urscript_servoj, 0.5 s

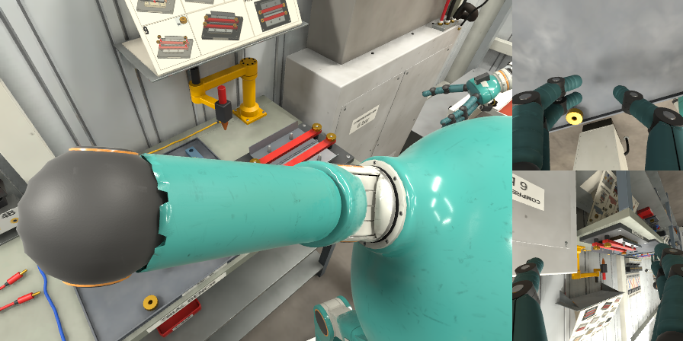R joints 13 59 27 119 110 -80 -138, 398 -284 152, 26 79 -56, -95 31 0, 126, tips 0 -75 146, 12 74 147, -12 74 147. L joints 67 139 -91 127 -73 43 -94, 209 538 61, 0 1 -100, -2 -100 -1, 36, tips 0 27 145, 12 -26 146, -12 -26 147. Torso joints 413. Base. Camera -146 431 683, 64 -20 -74, -29 -96 0
servoj([0.2324, 1.0216, 0.4757, 2.0845, 1.9275, -1.3992, -2.4016]) # right
rq_move(0) # right
set_thumb([0.000, -0.075, 0.146]) # right
set_index([0.012, 0.074, 0.147]) # right
set_middle([-0.012, 0.074, 0.147]) # right
servoj([1.1736, 2.4317, -1.5879, 2.2209, -1.2800, 0.7545, -1.6354]) # left
rq_move(182) # left
set_thumb([0.000, 0.027, 0.145]) # left
set_index([0.012, -0.026, 0.146]) # left
set_middle([-0.012, -0.026, 0.147]) # left
set_torso([0.413])
set_base([0.000, 0.000, 0.0000])

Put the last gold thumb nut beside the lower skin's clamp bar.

servoj([1.1797, 2.4879, -1.7523, 2.1780, -1.2370, 0.6720, -1.6510]) # left
set_thumb([0.000, 0.028, 0.145]) # left
